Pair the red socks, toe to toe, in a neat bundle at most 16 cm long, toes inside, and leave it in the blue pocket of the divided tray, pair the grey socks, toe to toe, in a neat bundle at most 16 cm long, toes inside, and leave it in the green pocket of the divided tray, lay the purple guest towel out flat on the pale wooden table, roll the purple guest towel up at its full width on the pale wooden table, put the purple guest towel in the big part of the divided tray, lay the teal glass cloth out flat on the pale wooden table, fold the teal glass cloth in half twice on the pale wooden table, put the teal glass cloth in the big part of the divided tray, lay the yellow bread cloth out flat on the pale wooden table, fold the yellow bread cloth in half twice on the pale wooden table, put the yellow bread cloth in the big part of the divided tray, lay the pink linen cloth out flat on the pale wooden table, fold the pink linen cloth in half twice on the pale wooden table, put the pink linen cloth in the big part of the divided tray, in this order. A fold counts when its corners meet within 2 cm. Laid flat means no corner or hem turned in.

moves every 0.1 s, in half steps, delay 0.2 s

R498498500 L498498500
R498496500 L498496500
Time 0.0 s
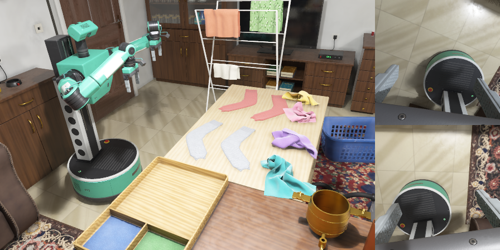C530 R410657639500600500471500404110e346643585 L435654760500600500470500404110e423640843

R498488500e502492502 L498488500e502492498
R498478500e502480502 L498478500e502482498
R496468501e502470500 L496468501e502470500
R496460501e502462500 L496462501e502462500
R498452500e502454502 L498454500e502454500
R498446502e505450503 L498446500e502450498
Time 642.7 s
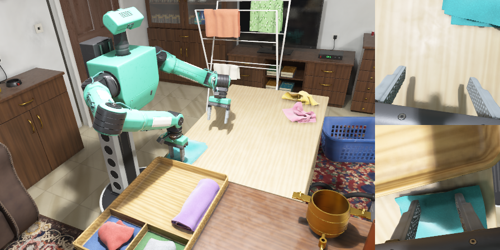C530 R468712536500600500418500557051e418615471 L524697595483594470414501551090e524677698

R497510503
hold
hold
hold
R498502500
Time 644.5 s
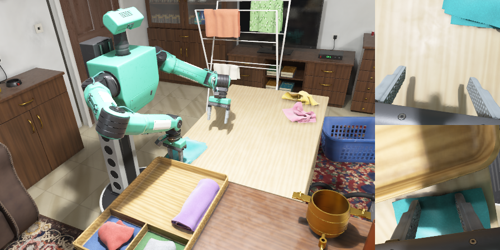C530 R466716539500600499421500561051e420618471 L524697595483594470414501551090e524677698

R486502513500506500500
R486502513500506500500
R486502511500506500500
R486502511500506500500
R486502513500506500500
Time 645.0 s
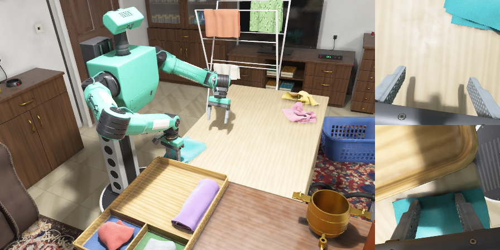C530 R463716542500600499424500565051e420619471 L524697595483594470414501551090e524677698

R486502513500506500500
R488502513500506500500
R488502511500506500500
R488502511500504500500
hold
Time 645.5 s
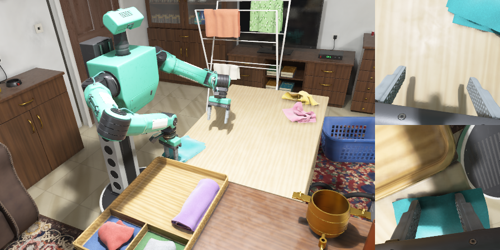C530 R460716545500600500428500569051e421621471 L524697595483594470414501551090e524677698

hold
hold
hold
R498496500
R498490502
R498482502
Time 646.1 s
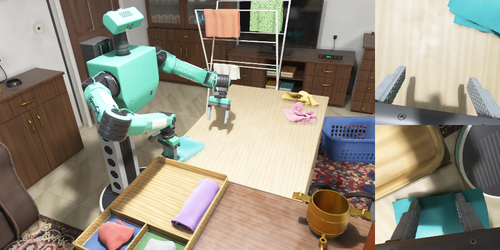C530 R459716545500600500429500570051e421621471 L524697595483594470414501551090e524677698

R498474502498498500497
R498468500498490500503
R497464497500482500500
R497460488500476500495
R497456478500472500491
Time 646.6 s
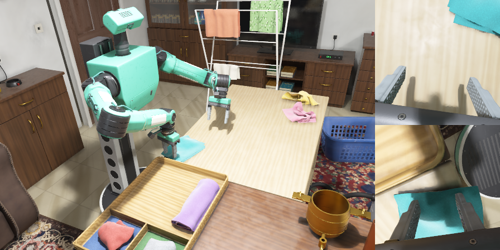C530 R459709545500600499424501565054e420617471 L524697595483594470414501551090e524677698

R495454468500470500500
R492454465500470500500e450466488
R495462468500476500500
R499472476500482500500
R499484486
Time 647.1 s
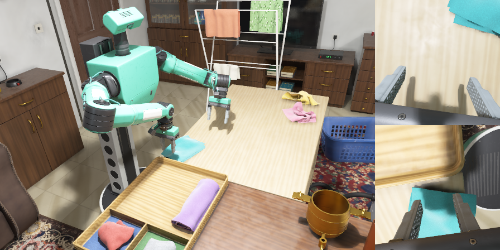C530 R458698538501600499410501545045e409609468 L524697595483594470414501551090e524677698

hold
hold
hold
B496502500
B485506500
B470512499
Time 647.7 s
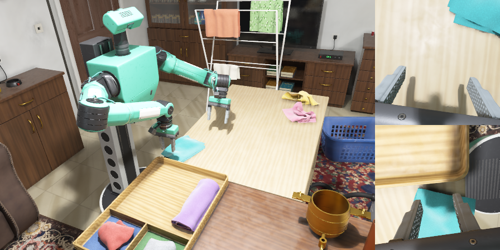C530 R459696536500600499409501541045e406608468 L524697595483594470414501551090e524677698

B458518499
B452520499
B455519499
B465514499
B481508499
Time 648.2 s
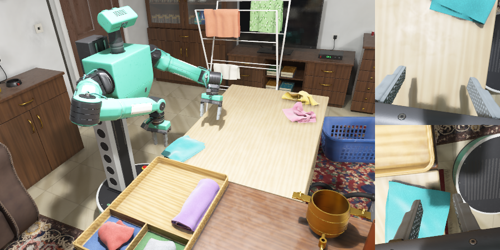C530 R445696552501600499409501541045e392608485 L511696611483594470414501552090e510677715

hold
hold
R500500498500498500500
hold
hold
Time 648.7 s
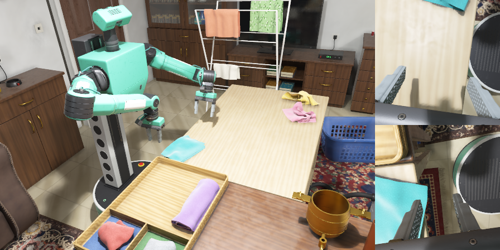C530 R442697556500600500409500542045e389608489 L507697615482594470414500552090e507677718

hold
hold
hold
hold
hold
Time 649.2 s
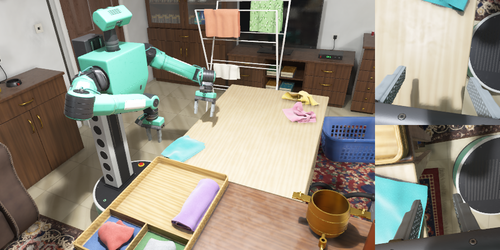C530 R441696557500600499409501541045e388608489 L507697616483594470414501552090e507677719

R498494500 L498494502
R498480500e502484500 L498480500e500482498
R498464500e502464500 L498464500e500464498
R498450502e502452502 L498450500e502452498
R498444502e498452500 L498444502e503454495
R500446502e498454500 L500444502e503454495
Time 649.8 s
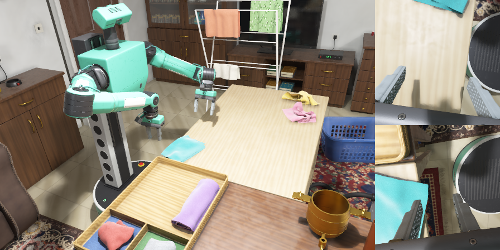C530 R441691557500600499409501541045e388602489 L506692615483594470414501552090e507671718

R498456500e500458500 L498454500e502458498
R498460500e502462500 L498460500e500460498
R498462500e504462499 L498462500e498460498
R498470500e506466501 L500470502e496464501
L498486502e498480500
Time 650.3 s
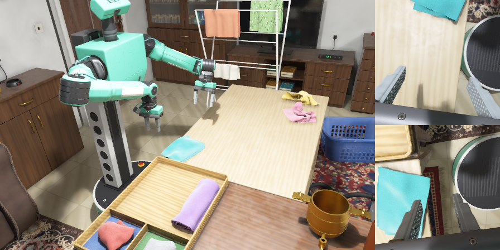C530 R441679557500600499409501541045e388590489 L506679616483594470414501552090e508660718

hold
hold
hold
hold
R494514501499496494500
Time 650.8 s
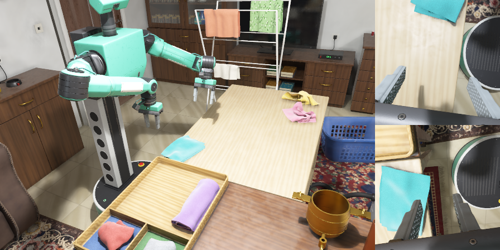C530 R441677557500600499409501541045e388588489 L507677616483594470414500552090e507657719

R489534498497492486500
R484554493495486478500
R483566489492484473504
R486568493492482471500e464574485
R491566496494480471500e452588484
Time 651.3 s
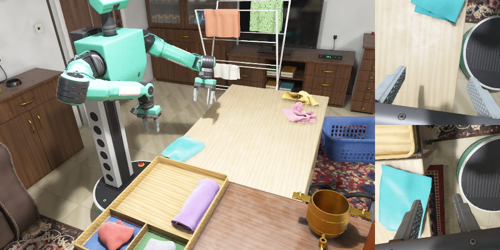C530 R439685556511599497407512534045e384596487 L507677616483594470414501552090e507657719

R495560495494480471500e443586490 Le500500500
R495556495494482471500e438584495
R497552497493482469500e434578500
R500546498494482471503e438570505
R500526500494488481500e448554507
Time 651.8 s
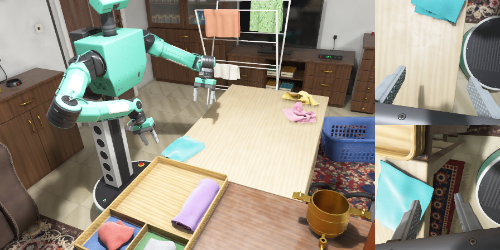C530 R438702554537593495409537517049e370617485 L506677616483594470414501552090e507657719

Re457546507
R500498500500500498496e463540508
Re465538508
Re468536511
Re470536513
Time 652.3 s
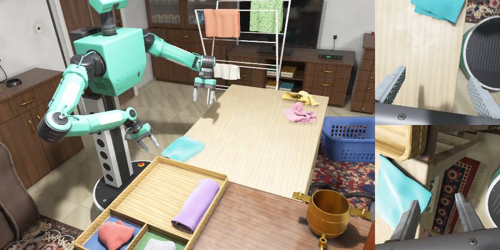C530 R438707554547588495412547510048e358629487 L506677616483594470414501552090e507657719

Re472536512
Re472536514
Re473534516
Re475534516
R498500502e475536518
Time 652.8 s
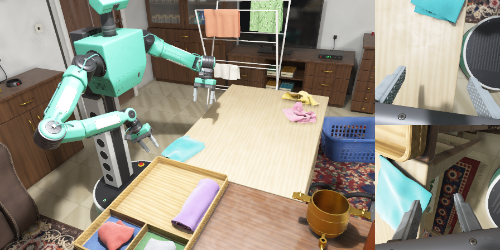C530 R438706554547588495412547510048e350638490 L507677616483594470414501552090e507657719

Re475538518
Re476538520
Re476538521
Re474538524
Re475540526
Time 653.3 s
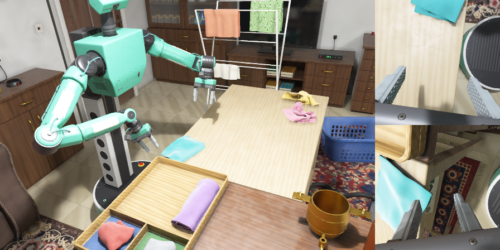C530 R438707554547588496412547510048e344648495 L506677616483594470414501552090e507657719

Re476542530
Re476542532
Re475544534
Re475548538
Re476550542
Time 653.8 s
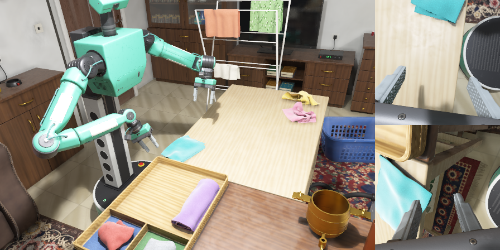C530 R438707554547588496412547510048e337658503 L507677616483594470414501552090e507657719

Re477550548
Re477552554
Re480554558
Re481558563
Re484558569
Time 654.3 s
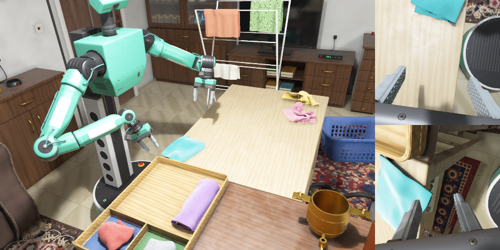C530 R438707554547588496412547510048e330671515 L506677616483594470414501552090e507657719

Re485556573
R502512502498496490500e470532560
R506530501497490478504e448500536
R508540500498488470500
R513540501499488465500
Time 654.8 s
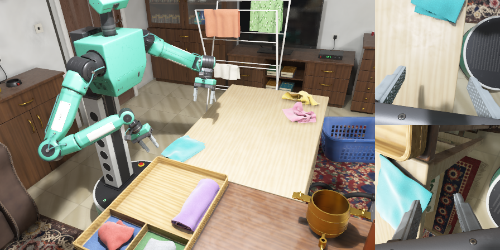C530 R439708554551586496414551508048e322680530 L507677616482594470414501552090e507657719

R517534503499488465500
R521526504499488465500e464492524
R523514503500490469500e477504527
R523504501499492478503e493512524
R533500501499496486500e513526524
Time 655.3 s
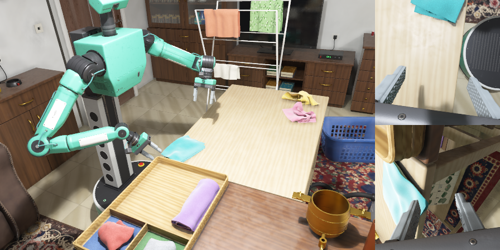C530 R443718554574568502432574499052e311677536 L507677616483594470414501552090e507657719

R544498503501498494495e533542532
R542498505e538544533
R530496506e530534526
R517492503e519520514
R509488502e513508503
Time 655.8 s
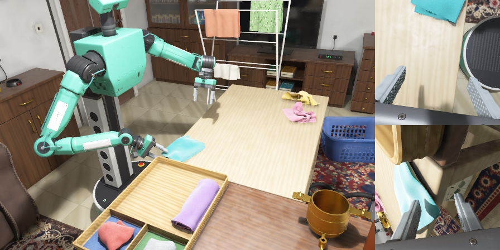C530 R452718554579561504439579497049e317685543 L507677616483594470414501552090e507657718

R504482501e510502498
R502478502
R500478502
R500480502
R500486500
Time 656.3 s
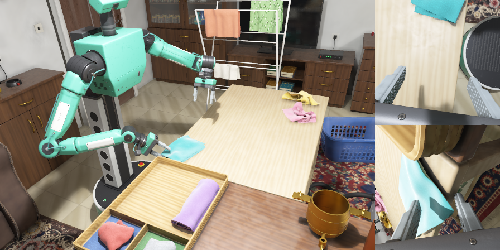C530 R454715555579562504438579497050e319686543 L507677616483594470414501552090e507657719

hold
R500496500
hold
R500498500500500498490
R498498500
R492500502500500498481
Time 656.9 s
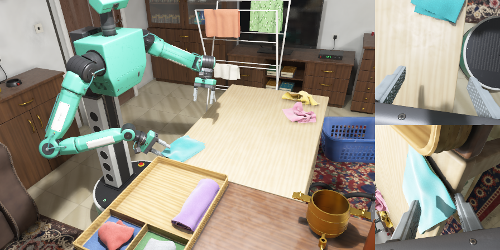C530 R454713555579562505439579497050e320686543 L507677616483594470414501552090e507657719

R494498501
R488506503498500500490
R490508500 L498498500
R490508500500500500491
R492508500
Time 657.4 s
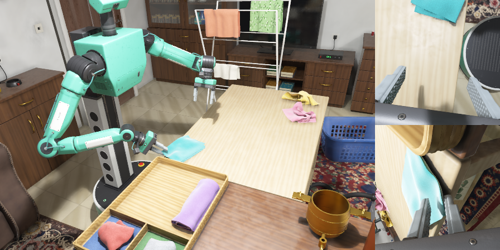C530 R453714555579561504439579496021e317685543 L507677616483594470414501552090e507657719

R492508502500500500488
R490508502
R488512501e493504514
Re495506515
R494510501
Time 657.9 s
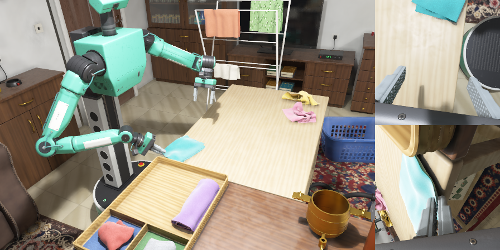C530 R451715555580560504440580496004e315685545 L507677616483594470414501552090e507657718

hold
hold
hold
R496504501499500506500
R498498500500500508500
R502488500501500512500
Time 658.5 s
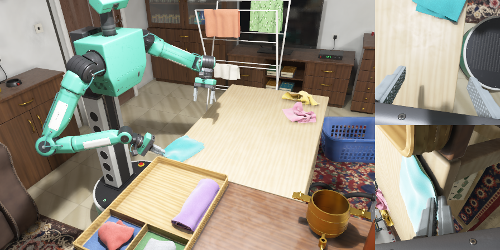C530 R451715555580560504440580496004e315685546 L507677616483594470414501552090e507657718

R506480501501500512500
R509472502501500512500
R509466504500500510500
R509462504499498513500
R511462506499498515500
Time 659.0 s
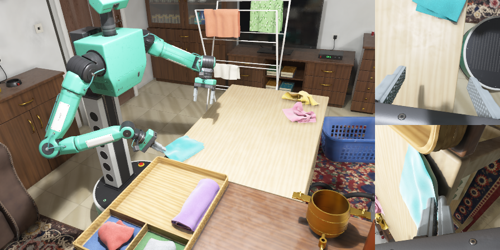C530 R453710555574567504433574497003e321687543 L507677616483594470414501552090e507657718

R515462505499498516500
R519462504498496519500
R523460503498496519500
R524460505498498519500
R528458504498498519500
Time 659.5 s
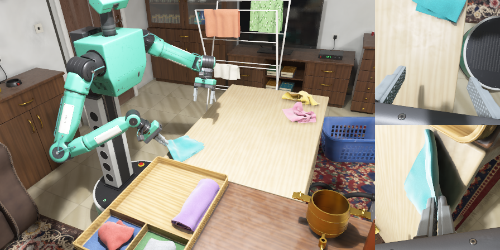C530 R457700556563577505423563494003e338690536 L507677616483594470414501552090e507657718

R529458502498496519500
R529458502500496520500
R527458502500496520500e602486472
R529458502498498519500e600472460
R529460502498498519500e596460453
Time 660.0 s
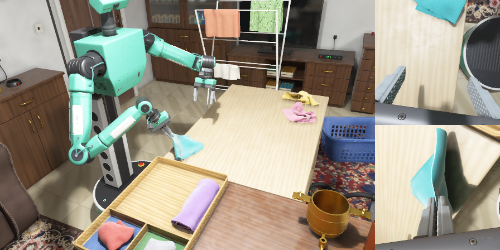C530 R465690557549587505413549491003e363690529 L507677616483594470414501552090e507657718

R529460504498496519500e592454454
R528462506498496519500e587450459
R528460506497496517500e583446466
R528456506499498516500e579444469
R530456508499496515500e578442473
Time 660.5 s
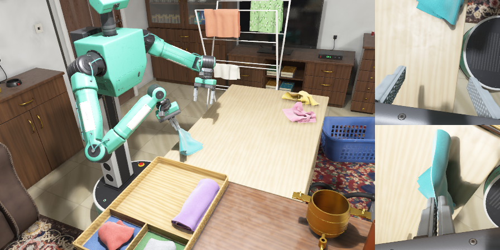C530 R473680557534594504407534488003e386678518 L507677616483594470414501552090e507657719

R530458508497496515500e573440476
R532458507497496515500e570438481
R532456507499498515500e568436483
R532460507499496515500e563436487
R532460505497496515500e561434489
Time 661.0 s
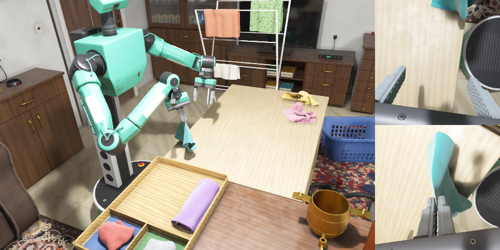C530 R482669559521598503403521485003e405662512 L507677616483594470414501552090e507657719

R532460507497496515500e558432494
R530462506499498515500e552432495
R528462504499498513500e546432496
R524464505499496513500e543434499
R524468505498496511500e537436500
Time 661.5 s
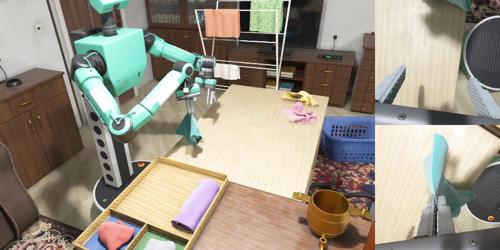C530 R490659561508600502402508482003e419645510 L507677616483594470414501552090e507657719

R522472506498496509500e531440500
R521476504497496507500e527442500
R519478504499496506500e525446501
R515482503499498504500e519456502
R509488502499498504500e513470501
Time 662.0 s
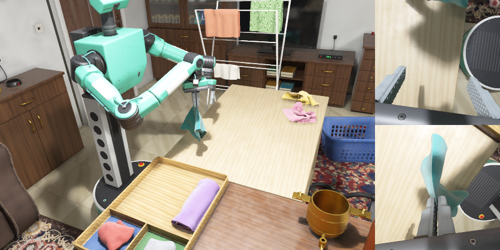C530 R497653562499600500402499478003e427629510 L507677616483594470414501552090e507657719

Re507482503
hold
hold
hold
hold
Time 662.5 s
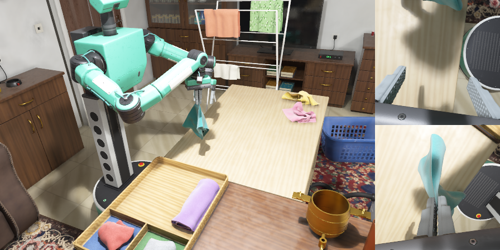C530 R498651562498600500403498477003e428625510 L507677616483594470414501552090e507657719

hold
hold
hold
hold
hold
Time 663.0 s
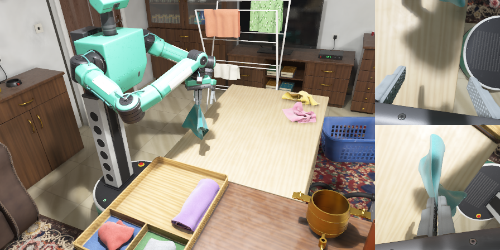C530 R498651562498600500403498477003e428625510 L507677616483594470414501552090e507657719

hold
hold
hold
hold
hold
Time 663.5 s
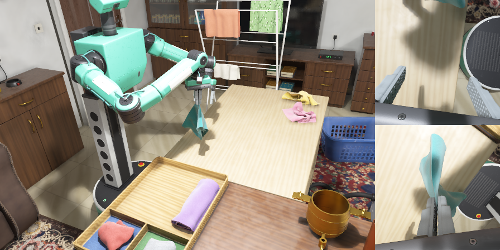C530 R498651562498600500403498477003e428625510 L507677616483594470414501552090e507657719

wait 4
R502494498500508500500 L498498498498498500503
R505490497500516500500e503482497 L500498498496496501495
R507486494500524500500e503466493 L500496498495494503500
R507482494500532500500e500456492 L500496498491492504500
R509480492500536498500e501454494 L499494496491492504500
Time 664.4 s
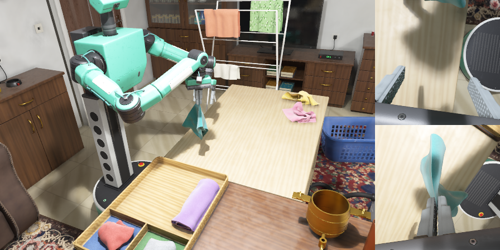C530 R499651561498600500401498484003e429622510 L507677615483593468413501550085e507658719

R509482492500536498500e499456494 L499494496491492504495
R510482492500536498500e499458496 L499494494491492504500
R510480492500538498500e499454496 L499494494491492504497
R509482492500538500500e500454498 L499496494491492504500
R509480492500536500500e500458500 L499496496491492504497e495504503
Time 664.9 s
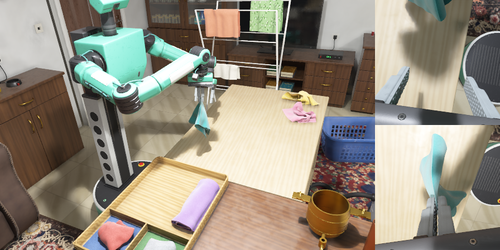C530 R502646560499600500401499516003e428609508 L507676614481589459410501544077e504659723

R509478494502536498500e500468502 L501494494491490504500e490506508
R507484492500536498500 L499498494491492504497
R508482490500536498500 L501496494489492504500
R507484492500536498500 L499496494491492504500
R507482494500536498500 L499496494491492504500
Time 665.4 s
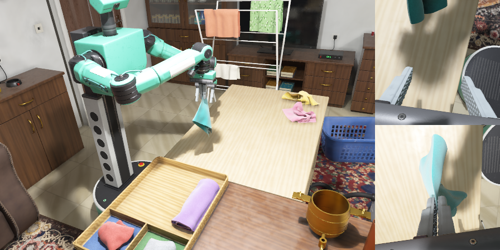C530 R505642558500600500412500547003e428602508 L508675613481585451407501537071e502661726

R509482494500536500500 L499496494489490504495
R509482494500536500500 L501498494488490503500
R509482494500536500500 L501498494488492503500
R507482494500536500500 L501496494488492501500
R507484492500536500500 L499496494488490501496
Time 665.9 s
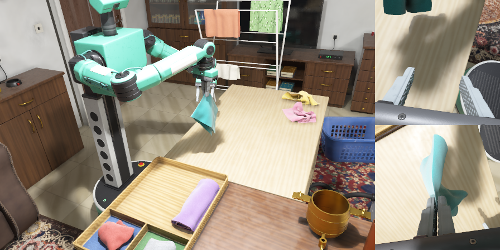C530 R508638556500600500432500573003e429600509 L508675611483579441404501529066e499664729

R507486492500536498500 L498496492488490503500
R507488494500536498500 L501496494488490503500
R507486494500538500500 L501496494488490503500
R507486494500536500500 L499496494488492501496
R507484494500536500500 L498496492488492501500
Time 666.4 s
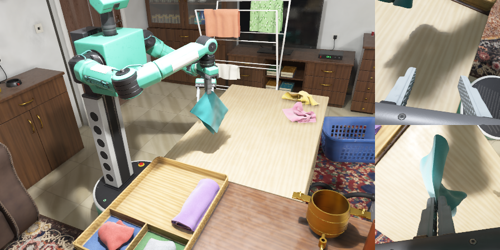C530 R510635555500600500459500591003e430598510 L509674609487572432402501521062e495666732

R507484496500536500500 L498496492488490503500
R507486496500536500500 L498496492488490503500
R507488494500536498500 L501498494488492503496
R505488495500538498500 L501498494488492501500
R505488495500538500500 L500498492488490501497
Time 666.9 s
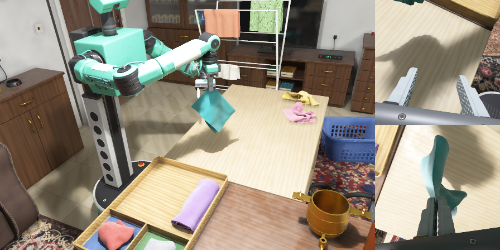C530 R513631554500600500490500599003e432596512 L509674608491564424401501512054e491670734

R505488497500536500500 L498496492488490501500
R503490497500536500500 L498496492488490503500
R503490495500536500500 L500496492488490503500
R503490495500536500500 L500498490488492501496
R503490495500536500500 L500498490487492499500
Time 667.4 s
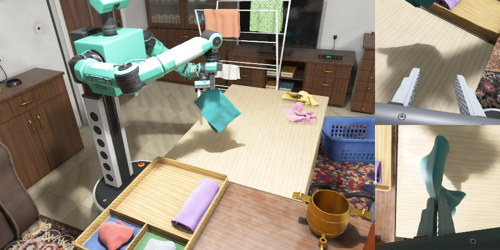C530 R515629553500600500523500597003e433594513 L510673606497556417400500504051e486673735

R503490497500536500500 L498498490489492498500
R503492497500536500500 L500496490489490498500
R503494497500536500500 L499496488489490498497
R503494497500536498500 L499498486487492499507
R501494496500536498500 L499498486487492499500e472532482
